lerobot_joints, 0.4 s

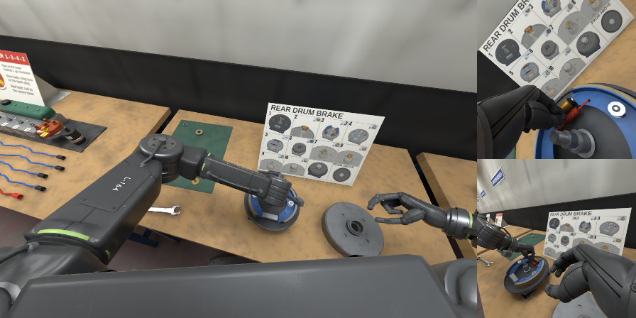R joints 83 131 -112 122 149 -49 -35, 231 -371 221, -5 76 -64, 100 7 0, 19, tips 12 23 104, 20 55 105, 6 55 105, -8 33 56, -18 33 50. L joints 71 -3 -108 100 31 -82 96, 379 -144 84, 0 3 -100, -95 31 1, 0, tips 12 -38 105, 20 -41 105, 5 -40 104, -8 -35 51, -18 -34 47. Torso joints 783. Base. Head -3 54. Camera 121 -4 643, 58 -3 -81, -5 -100 0
{"right_j1.pos": 82.5, "right_j2.pos": 130.8, "right_j3.pos": -111.6, "right_j4.pos": 122.4, "right_j5.pos": 149.0, "right_j6.pos": -49.4, "right_j7.pos": -35.1, "right_grip.pos": 24, "right_thumb_x.pos": 12.2, "right_thumb_y.pos": 23.0, "right_thumb_z.pos": 104.1, "right_index_x.pos": 19.6, "right_index_y.pos": 54.7, "right_index_z.pos": 104.9, "right_middle_x.pos": 5.7, "right_middle_y.pos": 55.2, "right_middle_z.pos": 105.3, "right_ring_x.pos": -8.5, "right_ring_y.pos": 33.5, "right_ring_z.pos": 55.8, "right_little_x.pos": -18.1, "right_little_y.pos": 33.1, "right_little_z.pos": 50.1, "left_j1.pos": 70.7, "left_j2.pos": -2.6, "left_j3.pos": -107.8, "left_j4.pos": 100.3, "left_j5.pos": 30.8, "left_j6.pos": -81.7, "left_j7.pos": 96.4, "left_grip.pos": 0, "left_thumb_x.pos": 12.1, "left_thumb_y.pos": -37.7, "left_thumb_z.pos": 104.8, "left_index_x.pos": 19.9, "left_index_y.pos": -41.1, "left_index_z.pos": 105.2, "left_middle_x.pos": 5.0, "left_middle_y.pos": -39.9, "left_middle_z.pos": 104.1, "left_ring_x.pos": -8.0, "left_ring_y.pos": -35.0, "left_ring_z.pos": 51.2, "left_little_x.pos": -17.8, "left_little_y.pos": -33.9, "left_little_z.pos": 46.6, "t1.pos": 782.9, "forward.pos": 0.0, "left.pos": 0.0, "turn_left.pos": 0.0, "pan.pos": -2.9, "tilt.pos": 54.4}

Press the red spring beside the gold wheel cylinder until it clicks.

{"right_j1.pos": 82.5, "right_j2.pos": 130.8, "right_j3.pos": -111.5, "right_j4.pos": 122.3, "right_j5.pos": 149.1, "right_j6.pos": -49.4, "right_j7.pos": -35.1, "right_grip.pos": 24, "right_thumb_x.pos": 12.2, "right_thumb_y.pos": 22.3, "right_thumb_z.pos": 104.1, "right_index_x.pos": 19.3, "right_index_y.pos": 54.5, "right_index_z.pos": 104.8, "right_middle_x.pos": 5.7, "right_middle_y.pos": 55.3, "right_middle_z.pos": 105.4, "right_ring_x.pos": -8.5, "right_ring_y.pos": 33.9, "right_ring_z.pos": 55.5, "right_little_x.pos": -17.8, "right_little_y.pos": 32.7, "right_little_z.pos": 49.8, "left_j1.pos": 72.0, "left_j2.pos": -2.9, "left_j3.pos": -108.7, "left_j4.pos": 100.7, "left_j5.pos": 32.1, "left_j6.pos": -81.3, "left_j7.pos": 97.4, "left_grip.pos": 0, "left_thumb_x.pos": 12.7, "left_thumb_y.pos": -33.7, "left_thumb_z.pos": 104.3, "left_index_x.pos": 20.4, "left_index_y.pos": -46.1, "left_index_z.pos": 105.2, "left_middle_x.pos": 5.0, "left_middle_y.pos": -47.4, "left_middle_z.pos": 104.6, "left_ring_x.pos": -8.0, "left_ring_y.pos": -34.3, "left_ring_z.pos": 53.8, "left_little_x.pos": -17.6, "left_little_y.pos": -33.9, "left_little_z.pos": 46.8, "t1.pos": 782.9, "forward.pos": 0.0, "left.pos": 0.0, "turn_left.pos": 0.0, "pan.pos": -2.9, "tilt.pos": 54.4}
